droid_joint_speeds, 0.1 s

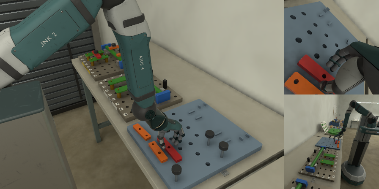R joints 87 53 122 -29 0, 97 -462 906, 0 5 -100, 5 -100 -5, 34, tips 15 22 124, 24 71 125, 7 72 125. Torso joints 814. Base. Camera -432 -145 1529, 77 -32 -54, -42 -91 -6

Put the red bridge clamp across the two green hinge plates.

[0.01, 0.11, -0.08, -0.04, -0.01, 0.64, 0.000, 0.000, 0.000, 0.000, 0.000, 0.000, 0.000, 0.000, 0.000, 0.000, 0.000, 0.000, 0.00]
